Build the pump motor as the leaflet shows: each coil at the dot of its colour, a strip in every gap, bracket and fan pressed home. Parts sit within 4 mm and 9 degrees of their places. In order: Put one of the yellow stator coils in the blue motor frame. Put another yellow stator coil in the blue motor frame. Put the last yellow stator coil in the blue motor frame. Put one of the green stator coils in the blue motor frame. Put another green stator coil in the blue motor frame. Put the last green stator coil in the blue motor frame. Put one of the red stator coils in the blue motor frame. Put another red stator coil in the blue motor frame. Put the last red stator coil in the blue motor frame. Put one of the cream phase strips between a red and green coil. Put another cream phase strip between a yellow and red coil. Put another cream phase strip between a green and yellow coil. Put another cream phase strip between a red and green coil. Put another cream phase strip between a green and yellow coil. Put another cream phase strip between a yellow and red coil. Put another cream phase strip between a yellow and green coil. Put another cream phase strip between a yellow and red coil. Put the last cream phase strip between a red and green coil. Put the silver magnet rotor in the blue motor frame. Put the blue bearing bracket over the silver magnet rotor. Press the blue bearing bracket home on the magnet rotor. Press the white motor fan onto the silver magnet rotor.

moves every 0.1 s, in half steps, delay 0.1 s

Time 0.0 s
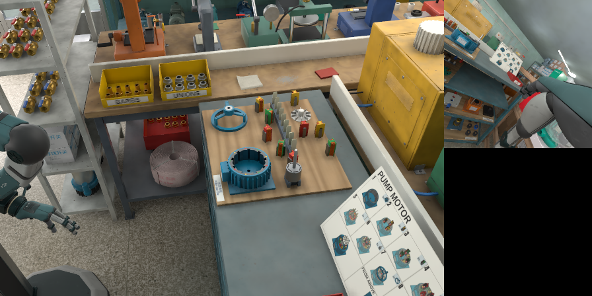C542 R369755437546588489583453469096t515488623i521606624m504606625e379659429

hold
Rm500498500
Ri498500500m500481499
Ri496500500m500456485
Ri495500500m501445462
Rm502459456
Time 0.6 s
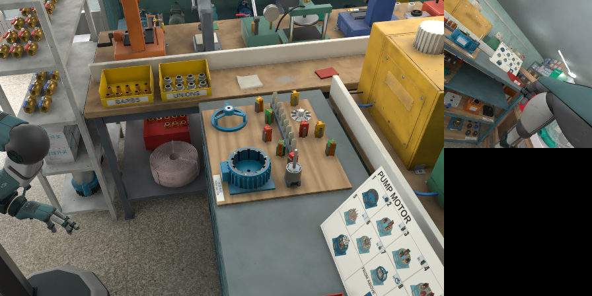C542 R369755437546588489583453469086t515488623i518605624m504573618e379659429

Ri498500500m502482469
hold
Rm500498493
Rt500501500i499499500m500500495
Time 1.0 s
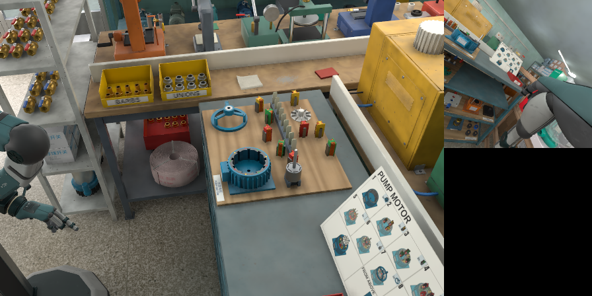C542 R369755437546588489583453469072t515488623i516605624m506544579e379659429

R511490507498494502500t500511501i499489501
R526472518496488504500t500514501
R545452533494478506500t500515501i500486501
R562436547491470509500t500513500i500487500
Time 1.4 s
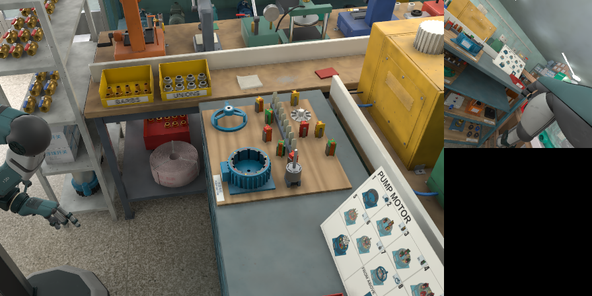C542 R372751439545589490585454475055t515499624i515595625m506544574e381654432

R573424554489468509500t500513500i500487500
R579416560489468509500t500513500i500489500
R579416562487468509500t500512500i500489500
R577416562487470509500t500504500i501494500
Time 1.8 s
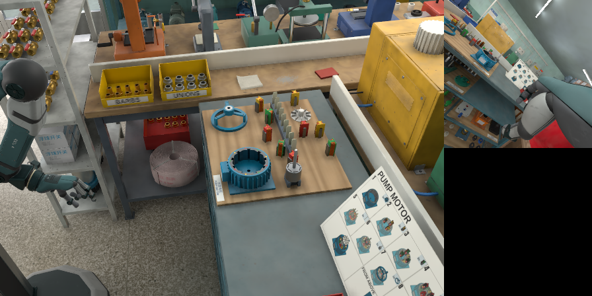C542 R388735451541591492591459499032t515515624i515579625m506544574e384625446

R579416562487472509500t501518496i502480496m500500497
R579416562487474509500t500502500i500497500m500499500
R579414562487474509500t500502500i500497500
R577414564487476507500t499495502i499507502m500500502
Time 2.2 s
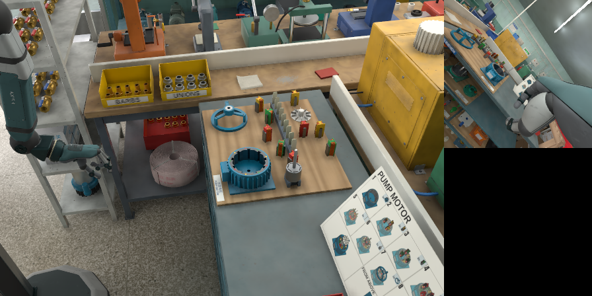C542 R405717463536593490592467522015t516525623i516567624m506543573e371593458

R577416564487476507500
R577418562487478507500t500498500
R577416562487478507500
R577416564487480507500
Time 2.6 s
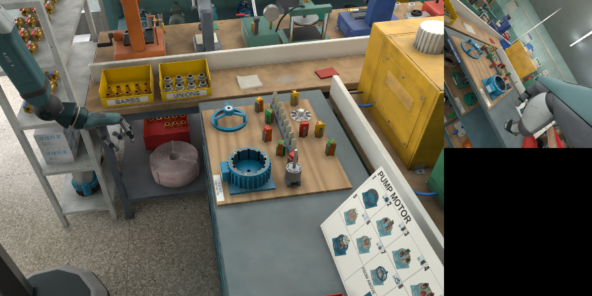C542 R422699476533593486588475541021t515522624i515572626m506543575e354574463

R577416564486480505500
R577418564486480505500
R575418564486482505500
R575418562486482505500
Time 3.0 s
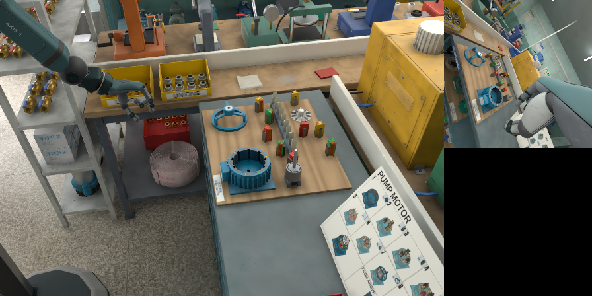C542 R438681489532593481581484556022t515521624i515572626m506544575e346569466

R575418562486482505500
R575418562488482505500
R577418564488482503500
R577418562488482503500
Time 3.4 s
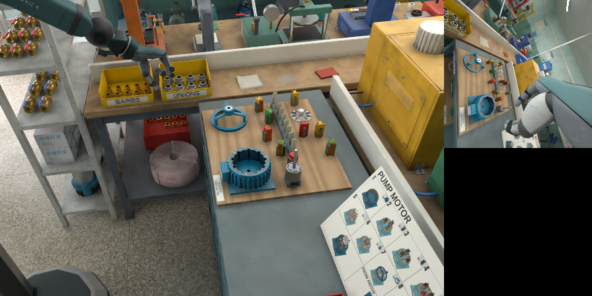C542 R455663502531592476573493568022t515521624i515572626m506544575e347570469

R573422560488484503500
R569426555488484503500
R558438546490486503500
R543454535494490500500
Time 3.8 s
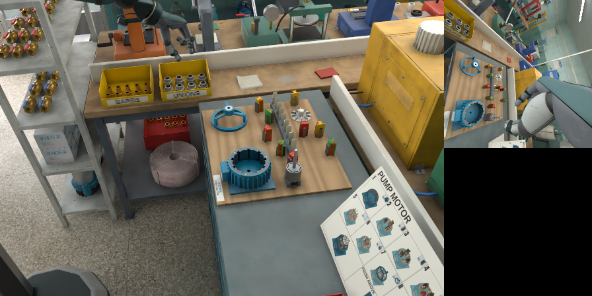C542 R470647514531591471564502576022t515521624i515572626m506544575e355578474

R524474520
R509488507500498498500
hold
R500498500500500500500
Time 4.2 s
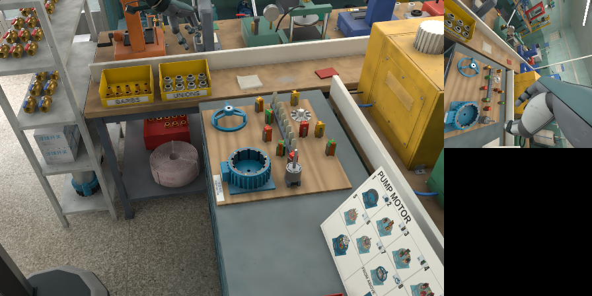C542 R475642518532590471562504578022t515521624i515572626m506544575e360584477

hold
hold
R496500498
R473498488
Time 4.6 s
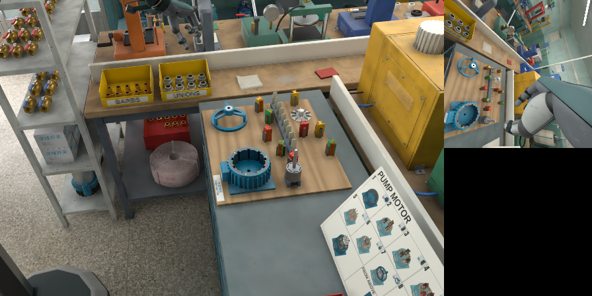C542 R475642518532590471562504578022t515521624i515572626m506544575e360584477

R450498480
R442498477
R448500480
R471502488
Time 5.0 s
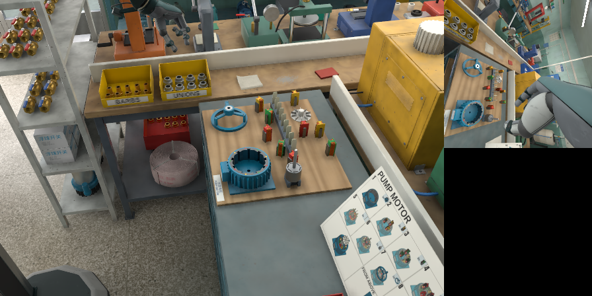C542 R465642514532590471562503578022t515521624i515572626m506544575e353576475

R492502497
R500500500
hold
hold
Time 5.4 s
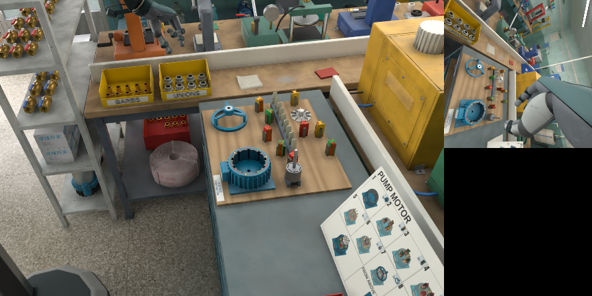C542 R462642513532590471562504578022t515521624i515572626m506544575e350573473

hold
B503500500
B512500499
B525500497
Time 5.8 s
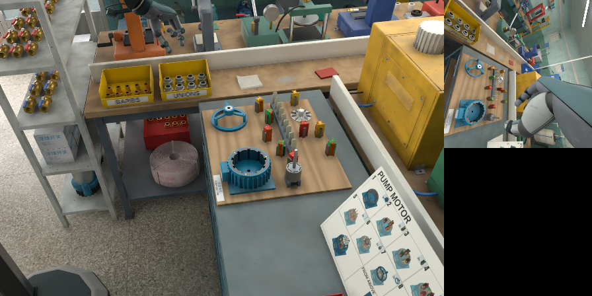C542 R463642513532590471562504578022t515521624i515572626m506544575e350573473

B538500495
B549500494
B557500493
B561500493
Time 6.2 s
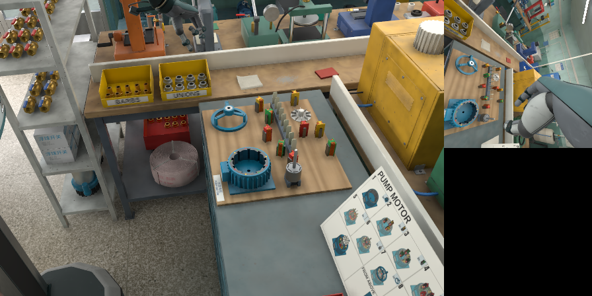C542 R481642515531590470563504578022t515521624i515572626m506544575e365573476

B564499492
B562499492
B557500495
B549500497
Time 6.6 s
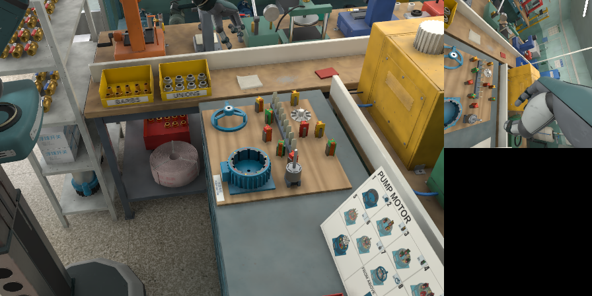C542 R509642517530590469565504576022t515521624i515572626m506544575e391573481

B539500495
B527500496
B514500498
B507500499
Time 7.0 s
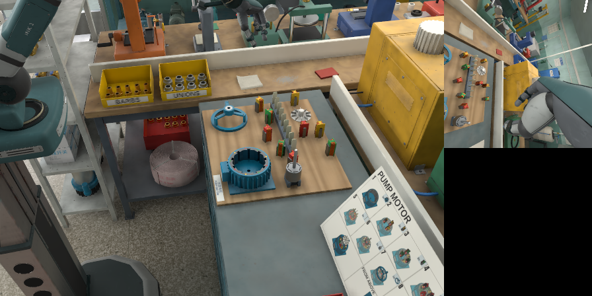C542 R524643519530590469566504575022t515521624i515572626m506544575e409573484

B514500499
B527500497
B540500495
B550500494
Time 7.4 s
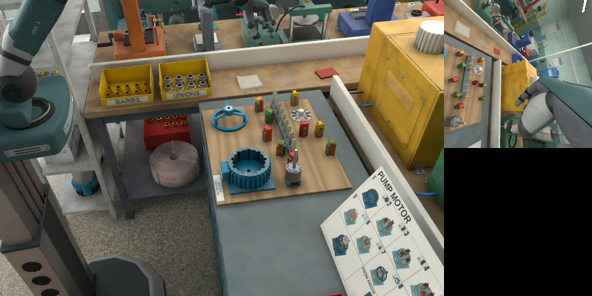C542 R531641519531590469566503575022t515521624i515572626m506544575e415573485

B558500493
B562499492
B563499492
B562500494
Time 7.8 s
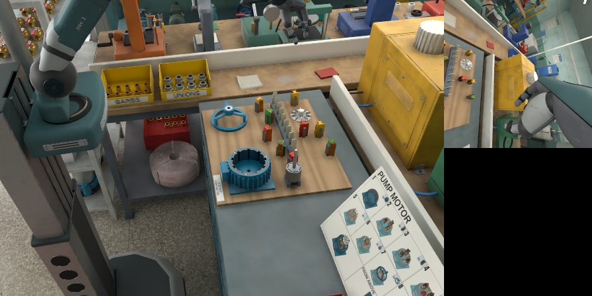C542 R557642519530590468568504573022t515521624i515572626m506544575e439573488

B557500495
B549500494
B539500495
B527500497
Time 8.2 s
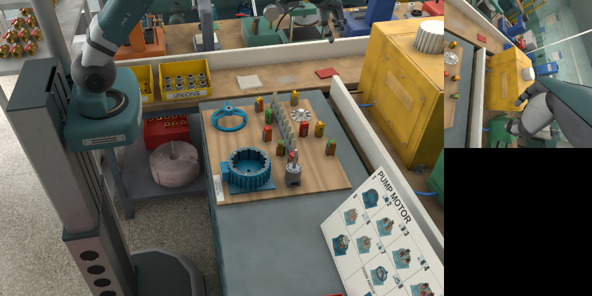C542 R582642521529590468569504572022t515521624i515572626m506544575e464573491

B513500498
hold
hold
hold
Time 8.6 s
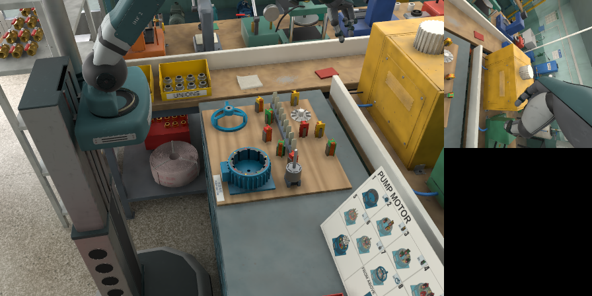C542 R587642521528590468569504572022t515521624i515572626m506544575e471573492

hold
hold
R500506500
R498516500e500518500
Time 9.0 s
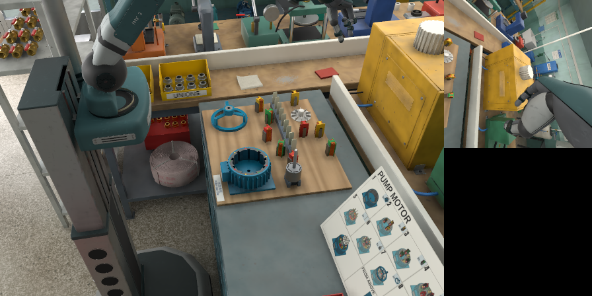C542 R587642521529590468569504572022t515521624i515572626m506544575e471573492

R498534500e500536500
R500550500e500546500
R502552500e502544500
R500546500e502542500
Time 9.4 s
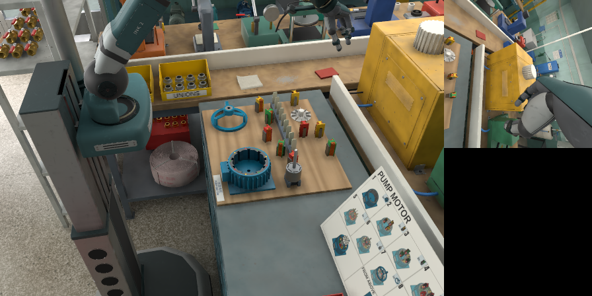C542 R586651521529590468569504572022t515521624i515572626m506544575e471579492

R500540498e500540500
R500538500e500540500
R500536500e498540500
R500524500e496536498
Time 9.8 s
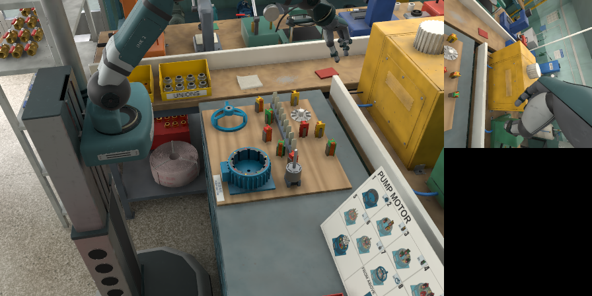C542 R586660521529590468569504572022t515521624i515572626m506544575e471588492

hold
hold
hold
hold
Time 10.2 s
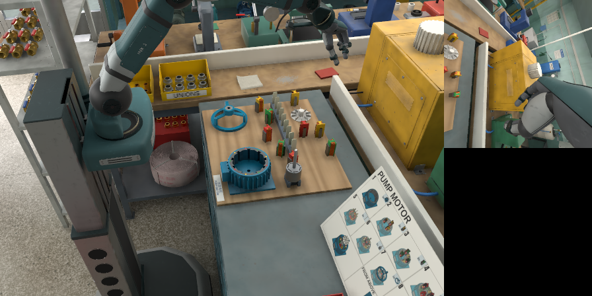C542 R586661521529590468569504572022t515521624i515572626m506544575e471593492

hold
R489520517502500502500
R477540538506502504500
R465560559510502505500
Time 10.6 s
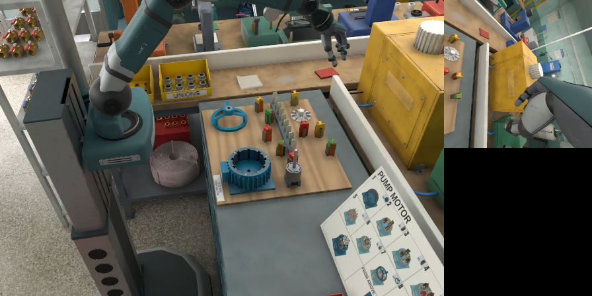C542 R585664523528591469569503572022t515521624i515572626m506544575e471593492

R458576574512502505500
R452586582515502507500
R450588584515502507500
R451588586513502509500
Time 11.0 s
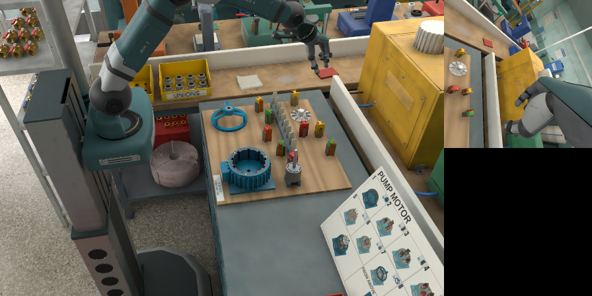C542 R576681539523594477571500571022t515521624i515572626m506544575e471594497

R449590588513502509500
R449590586513502509500
R449590586513502509500
R449588588513502509500
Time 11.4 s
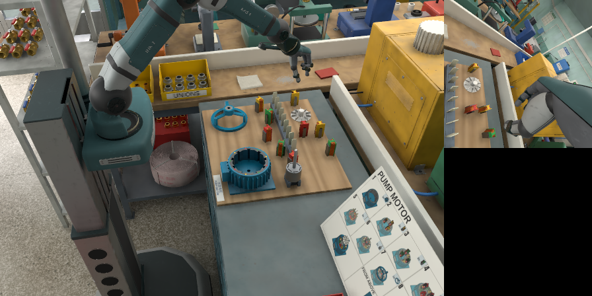C542 R565700557517598485572498570022t515521624i515572626m506544575e473599506

R449588588513502509500
R449588588513502509500
R449590588513502511500
R449590586511504511500
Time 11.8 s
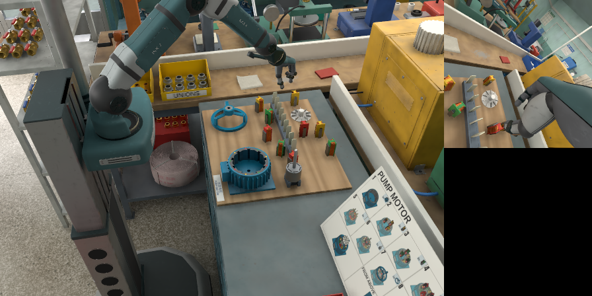C542 R554720576509599494573497568022t515521624i515572626m506544575e476609517

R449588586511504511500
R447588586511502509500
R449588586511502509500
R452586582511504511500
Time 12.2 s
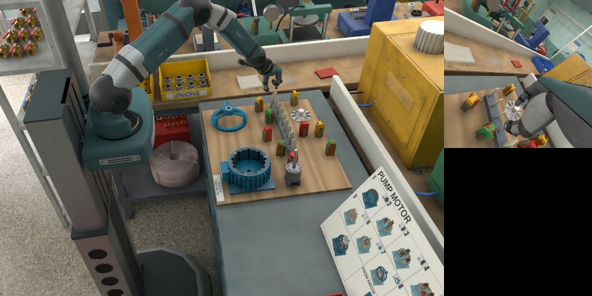C542 R543739594501600501575499566022t515521624i515572626m506544575e477623528

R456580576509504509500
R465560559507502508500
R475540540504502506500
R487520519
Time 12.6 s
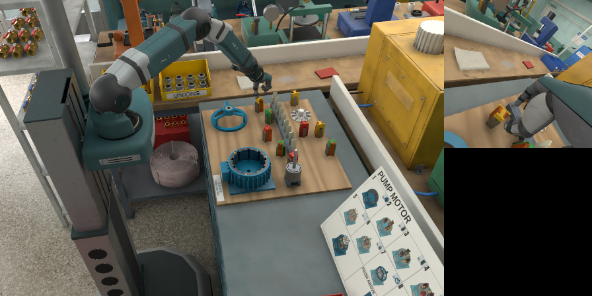C542 R535754609494600506576501565022t515521624i515572626m506544575e476638538

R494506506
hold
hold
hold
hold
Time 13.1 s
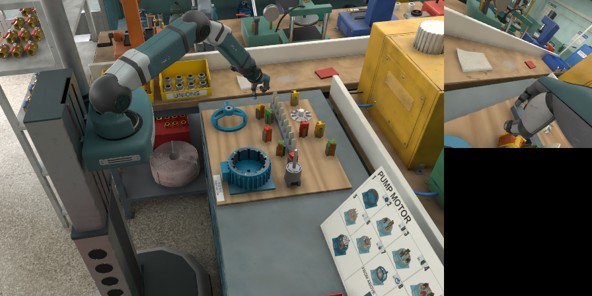C542 R534756610493600507577501564022t515521624i515572626m506544575e475641539

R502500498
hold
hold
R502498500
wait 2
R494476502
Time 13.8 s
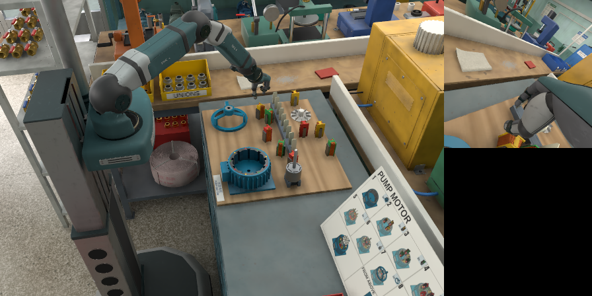C542 R534755610493600507577501564022t515521624i515572626m506544575e476641539

R487452509502498500500
R466430525500494500500
R447420540500488500500
R438416549500486500500
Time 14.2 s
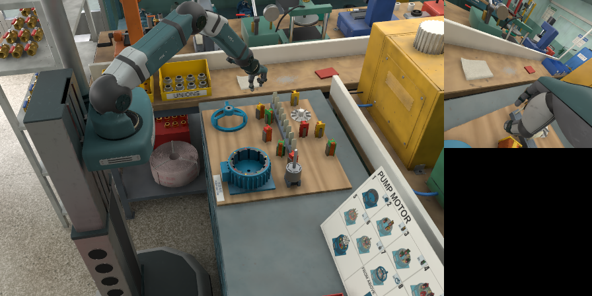C542 R529744614493599508575500567022t515521624i515572626m506544575e473634539

R436422547500488500500
R449438538500490500500
R464458527498492500500
R479480516
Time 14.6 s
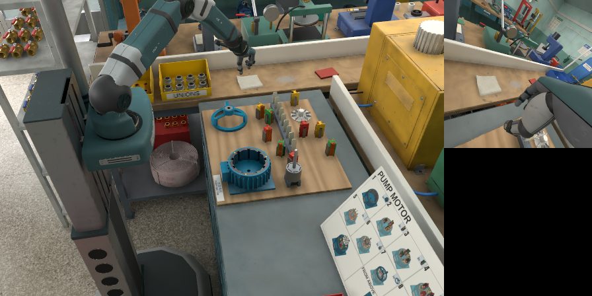C542 R518729622493600507569499573022t515521624i515572626m506544575e465623540

R492492507
hold
hold
B500500499
B495500491
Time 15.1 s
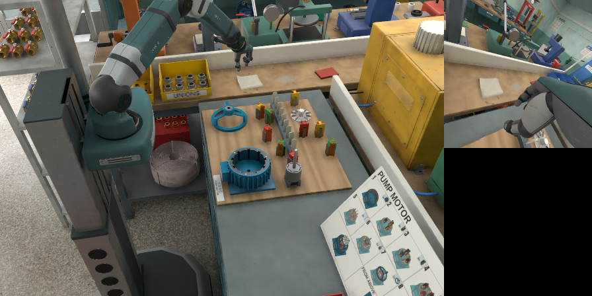C542 R516728624493600506568500574022t515521624i515572626m506544575e463621540

B488500476
R500498496 B479501459
R500498496 B472501446
B467502438
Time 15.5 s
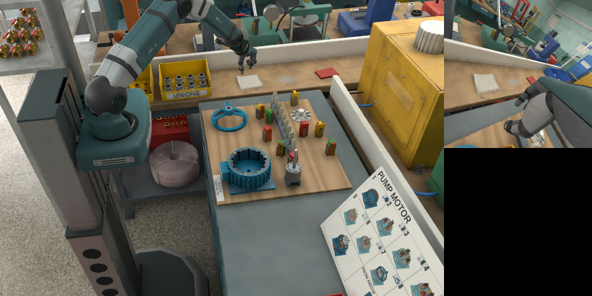C542 R520728618493600507571500570022t515521624i515572626m506544575e463621535

R500500500 B465502433
B464502432
B467502437
B472502446
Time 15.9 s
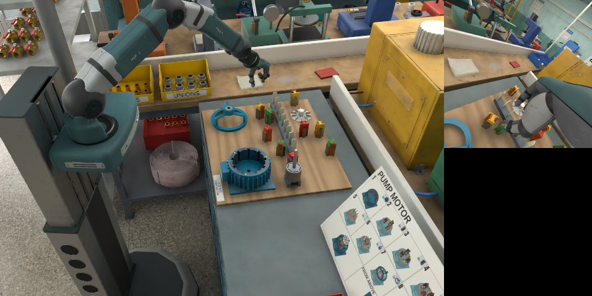C542 R532728589495600508584500554022t515521624i515572626m506544575e459621522

R500500500 B478501459
B486500476
R500500502 B495500489
R500502502500500500500 B502500488
